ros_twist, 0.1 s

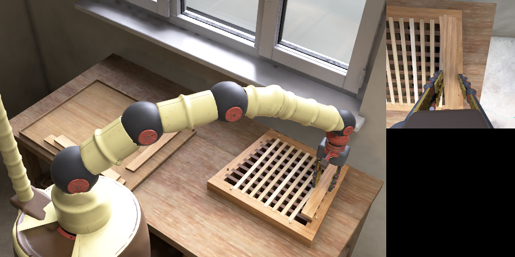R 664 -488 116, -1 1 -100, 7 -100 -1, 39. Base. Camera -485 -761 1388, 59 43 -68, 58 -81 0

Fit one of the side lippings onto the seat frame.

twist: {linear: {x: 0.015, y: -0.058, z: -0.071}, angular: {x: 0.00, y: 0.00, z: 0.00}}
gripper: {position: 0.033}
cmd_vel: {linear: {x: 0.000, y: 0.000}, angular: {z: 0.00}}
